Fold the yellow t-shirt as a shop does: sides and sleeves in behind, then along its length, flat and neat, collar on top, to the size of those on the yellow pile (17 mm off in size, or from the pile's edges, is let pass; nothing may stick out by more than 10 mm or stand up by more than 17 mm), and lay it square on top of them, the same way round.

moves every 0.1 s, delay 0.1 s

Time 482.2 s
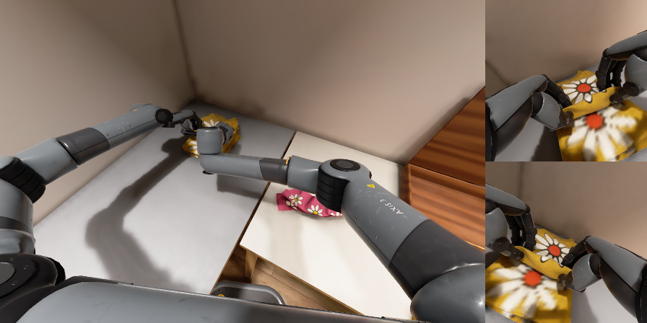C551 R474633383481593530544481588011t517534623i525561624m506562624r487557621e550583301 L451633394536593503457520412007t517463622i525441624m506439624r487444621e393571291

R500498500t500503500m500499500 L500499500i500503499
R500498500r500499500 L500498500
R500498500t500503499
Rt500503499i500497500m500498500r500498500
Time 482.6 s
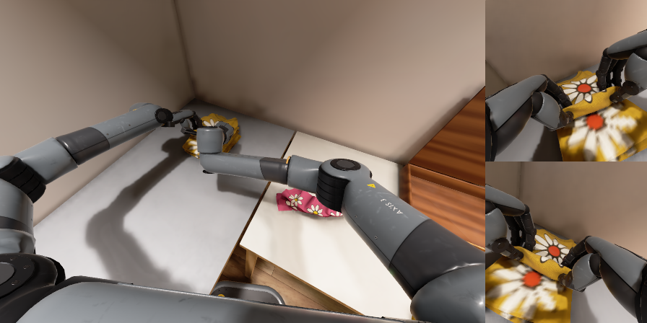C551 R474632383481593530544481588010t517534624i525560624m506562625r487556621e550582301 L451633394536593503457520412007t517463622i525441624m506439624r487444621e393571291

hold
hold
R500498499t500503499m500498499 L500497499
R500495499 L500494499e498494500
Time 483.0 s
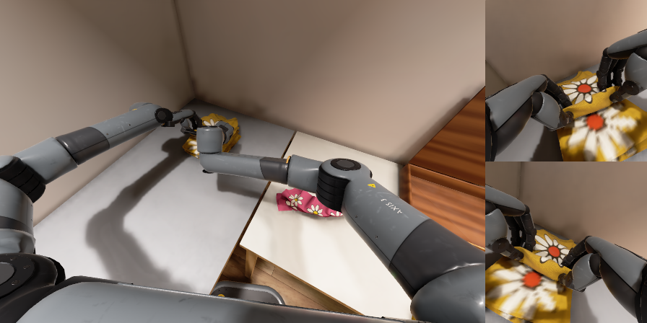C551 R474632383481593530544481588009t517535623i525560625m506561625r487555621e550582301 L452633394536593503457519412007t517463622i525441624m506439624r487444621e392571291

R499493499 L500493499e498493500
R499494499 L500494498
R499495498 L499495498
R499496498 L499496498
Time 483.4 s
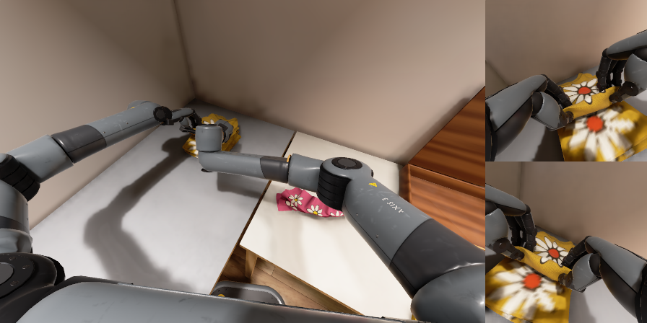C551 R474630383481593530544481588009t517535623i525559625m506560624r487554621e551582301 L451630394536593503457520412006t517463622i525441624m506439624r487444621e392569291

R499496497 L499496497
R499496496 L499496496
R499496495 L499496495
R499497494 L498497494
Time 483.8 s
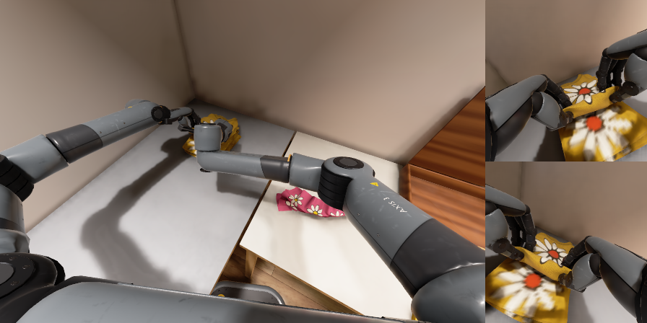C551 R473628381481593530544481588009t517535623i525559625m506560624r487554621e551581301 L451629392535593503457520412006t517463622i525441624m506439624r487444621e390568290

R498497493 L498497493
R498497493 L499497493
R499498492 L498497492
R499498492 L499498492
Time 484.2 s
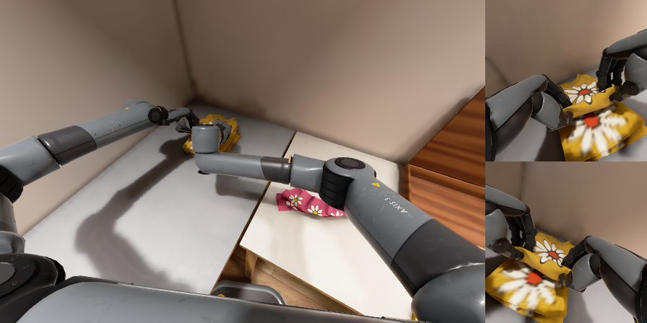C551 R472627379481593530544481588009t517535623i525559625m506560624r487554621e552582301 L450627390536593503457520412006t517463622i525442624m506439624r487444621e388566287

R498499493 L498498492
R498499493 L498499493
R498499493 L498500493
R499500494 L498500494
